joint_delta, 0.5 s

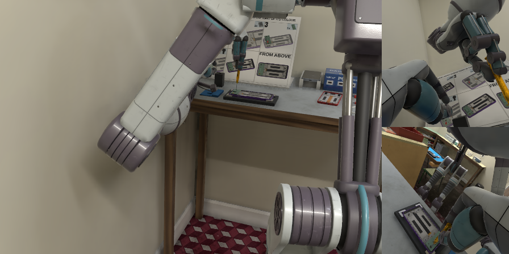R joints 110 -16 -102 44 -57 112 49, 635 249 936, -8 -8 -99, -96 -26 10, 0, tips 22 46 153, 25 67 155, 9 56 78. L joints 15 34 1 108 23 10 24, 706 348 907, 88 -31 -36, -41 -10 -91, 0, tips 22 -45 154, 25 -71 155, 9 -55 93. Torso joints 462. Base. Camera -817 214 1254, 92 13 -37, 15 -99 3

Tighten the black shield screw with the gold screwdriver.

R491539524530537434626501t504518493i503482493m500500500 L501500500499500500500501t500500500i500500501m500499500 B500500500
